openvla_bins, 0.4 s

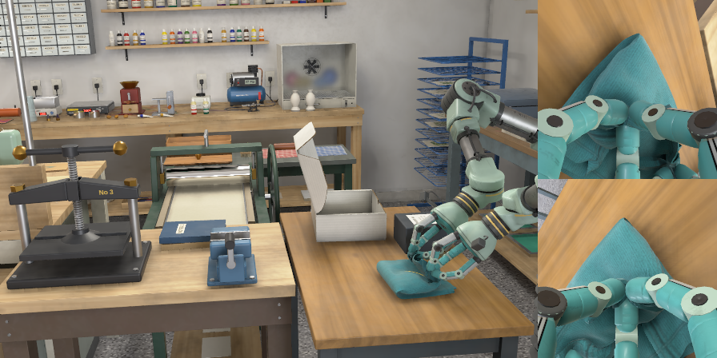R 358 176 1425, -73 68 -1, 62 67 42, 3, tips 0 -11 145, 9 2 144, -8 4 144. L 374 205 1324, -74 62 24, -67 -67 -33, 2, tips 0 10 144, 8 -3 144, -7 -4 143. Base. Camera 622, -3 -96 -27

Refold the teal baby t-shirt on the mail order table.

129 128 128 128 128 128 0 128 128 128 128 128 128 128 128 128 128 128 128 128 128 128 25 128 128 128 128 128 128 128 128 128 128 128 128
